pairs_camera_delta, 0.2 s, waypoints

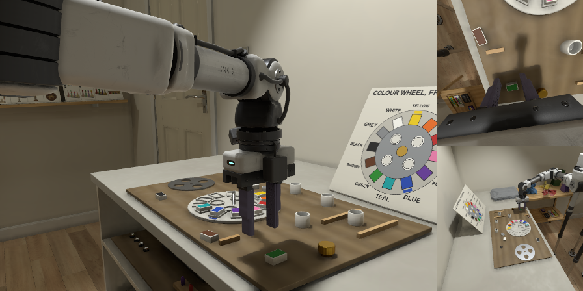R 67 124 577, 3 99 15, 82 -11 56, 41. Base. Camera 273, -3 -99 -15

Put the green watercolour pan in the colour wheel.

position x=+17 y=+13 z=-28 rotation rx=-0.1 ry=-0.5 rz=-0.1 | base forward=+0 left=+0 turn_left=+0.0
